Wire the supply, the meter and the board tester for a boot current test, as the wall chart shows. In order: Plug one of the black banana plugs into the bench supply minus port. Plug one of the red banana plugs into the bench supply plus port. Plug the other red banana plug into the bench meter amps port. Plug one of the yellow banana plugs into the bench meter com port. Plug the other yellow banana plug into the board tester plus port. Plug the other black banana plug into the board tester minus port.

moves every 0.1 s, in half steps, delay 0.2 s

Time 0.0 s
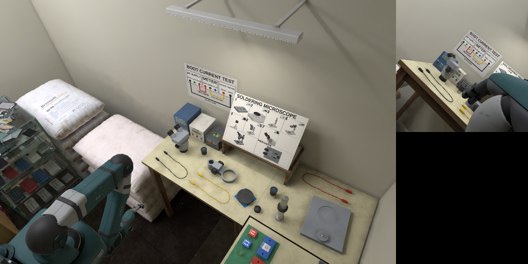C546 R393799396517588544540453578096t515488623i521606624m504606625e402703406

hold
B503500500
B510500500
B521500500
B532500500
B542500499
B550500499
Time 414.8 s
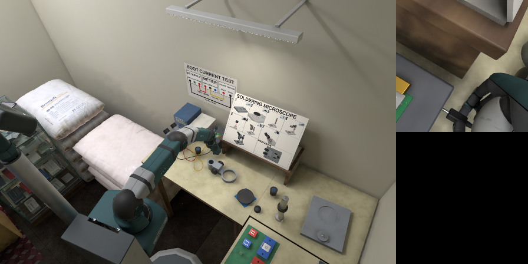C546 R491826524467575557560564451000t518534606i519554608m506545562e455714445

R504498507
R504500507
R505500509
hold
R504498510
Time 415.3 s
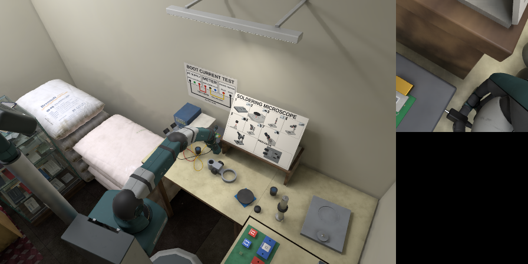C546 R491826524467575557560564451000t518534606i519554608m506545562e455715445

R505498512
R506498513
R506498513
hold
hold
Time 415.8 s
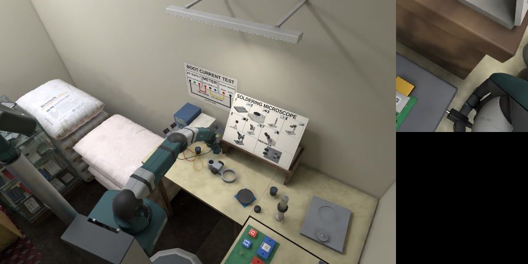C546 R492826525467575557559564451000t517534606i519555608m506545562e455716445

hold
hold
hold
Ri504482488
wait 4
R505496514
R505496517
R505496517
Rt503519488i504481487
R505496517
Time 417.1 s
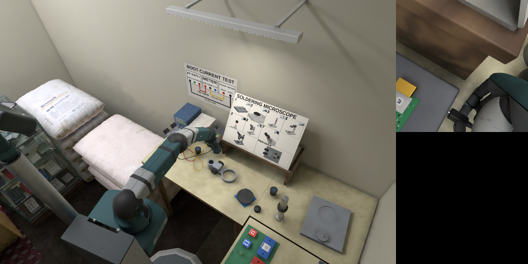C546 R492825525467575557559564451000t517535606i519555608m506545562e455716445

R503498513
R503496513
hold
hold
R503498513
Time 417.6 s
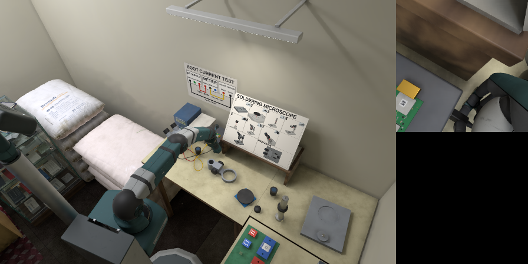C546 R492825526467575557559564451000t517535606i519555608m506545562e455718445

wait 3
R499498508
R498498504
R494498500
R493498498
R493500498
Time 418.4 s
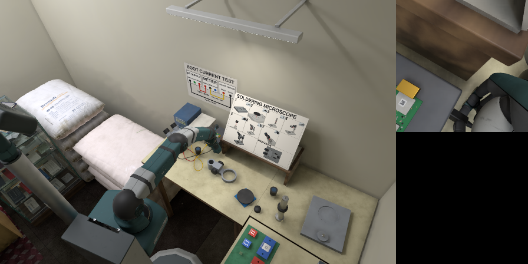C546 R492825526467575558559564451000t518535606i519555608m506545562e455717445

hold
hold
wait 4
R499498498
hold
hold
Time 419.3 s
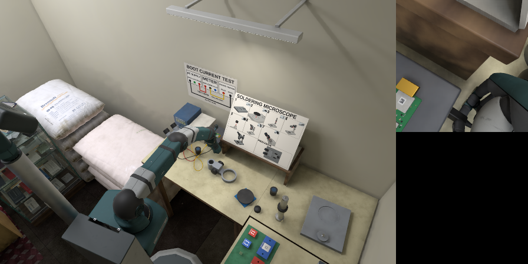C546 R492825526467575558559564451000t519535606i519555608m506545562e455715445

R497500500
Rt500512494i502487493
Rt500502499i500497499
Rt500498500i500501500
Rt500496500i499503499
Rt500493500i499509499m500499502
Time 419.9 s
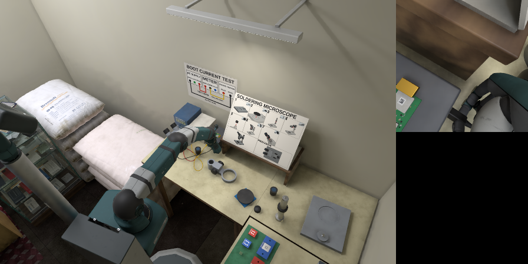C546 R492825525467575557559564451001t519535606i519556609m506545562e455716445

Rt499491500i499511499m500499506
Rt499497500i499508499m500499508
Ri500502500m500499507
Rt499502500i500499500m500500506
hold
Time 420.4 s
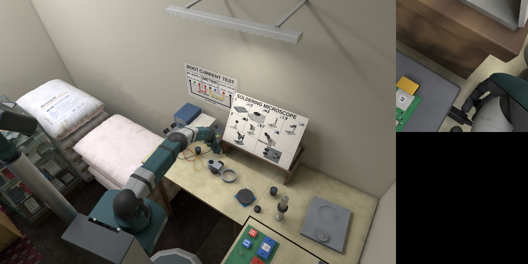C546 R492825526467575557560564451014t518526606i518568607m506543569e455715445

hold
hold
R503496495
R505490488500502500500
R506482479
R505476475500502500500
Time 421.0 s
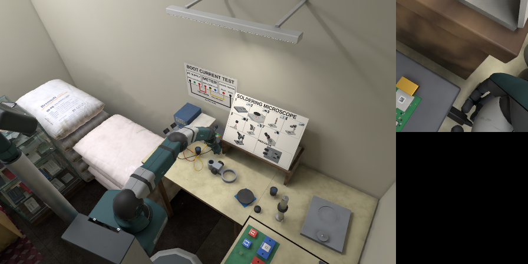C546 R492825525467575557560564451012t517527606i518566608m506544574e455715445

R499468474502502499500
R490460477503500497500
R483454478508496493500
R480454477512492492500
R477456477515490490500
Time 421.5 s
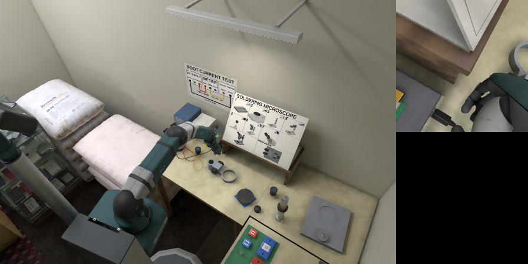C546 R492819520468574559559564451012t517527606i518566608m506544574e456702443

R475460474518490487500
R468468472519488486500
R462474472518486484500
R458480470520486483500
R457484472520486483500
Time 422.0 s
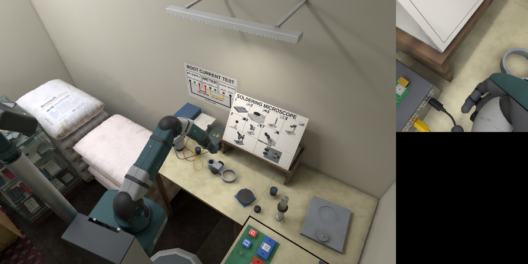C546 R486807513471568567570563466012t517527606i518566608m506544574e452684439

R454490474518486484500
R453492477518486484500
R457494479517488486500
R464496483514490488500
R474498488511492491500
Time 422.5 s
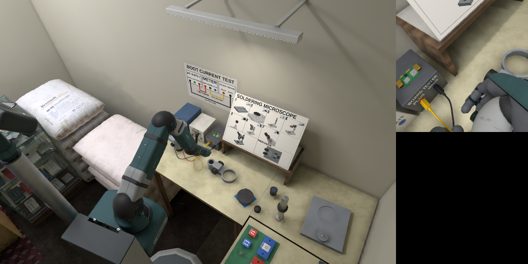C546 R475803506471561574582555487012t517527606i518566608m506544574e448676437

R479500492508494493500
hold
R494502500503500500500
hold
R498500501500500500500
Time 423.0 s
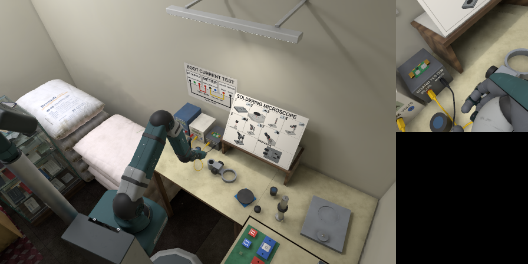C546 R468802503471557577587550497012t517527606i518566608m506544574e446676438

R499498498t499494500i499506500
R496498493502498499500t498486506i498517508
R491498484503498497500t499481514i498526517
R488496474505496493500t499474516i499530514
R483494465506494492500t501474510
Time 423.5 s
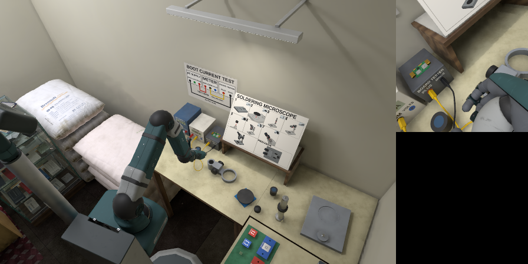C546 R468802502471556578587549497022t516521608i517573610m506544574e446676438

R475496453509494489500
R470498447511494488500t499492499i500503499
R470500444511492488500t499497499
R470500444509494486500
R470502444509494486500i500501500
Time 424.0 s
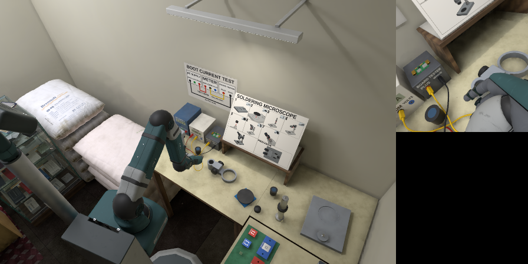C546 R463801494471554579590543503069t517490624i515603624m506544574e446675438

R470504444509494489500
R470506444509494489500
R470506444508494488500
R471508443508496488500
R471512443508496491500
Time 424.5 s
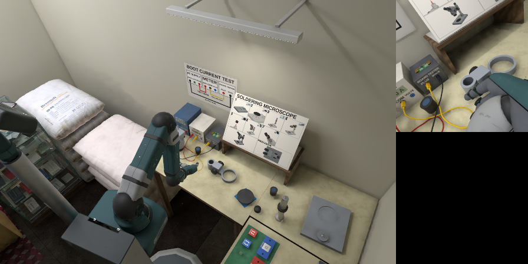C546 R455801477473550582594531512072t516488623i515606624m506544574e447681440

R471516443508496491500
R480512459506498492500
hold
R497502497
hold
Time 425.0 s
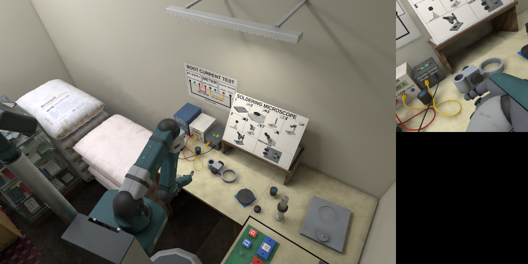C546 R449803463475548584596521517071t516488623i515606624m506544574e449694444

hold
R500500500500500500500
hold
R501500502
hold
R501500502
hold
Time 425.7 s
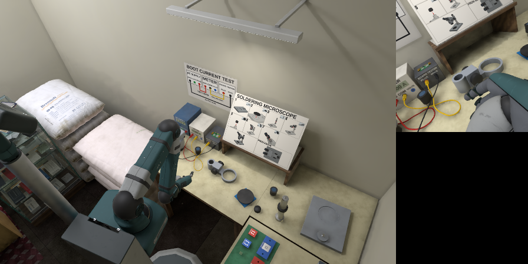C546 R448804463475547584596520518071t516488623i515606624m506544574e449695445

hold
hold
hold
hold
hold
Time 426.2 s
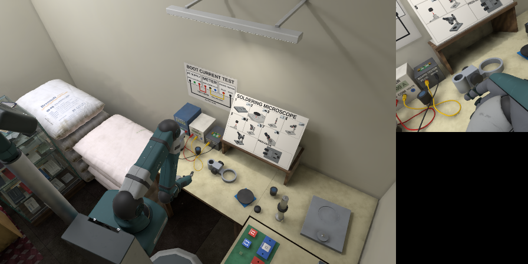C546 R449804463475547584596520518071t516488623i515606624m506544574e449695445

hold
hold
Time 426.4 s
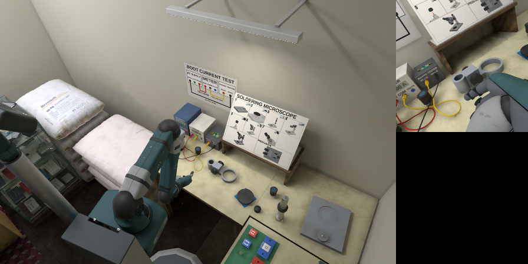C546 R449804463475547584596520518071t516488623i515606624m506544574e449695445

hold
hold
hold
hold
hold
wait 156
done
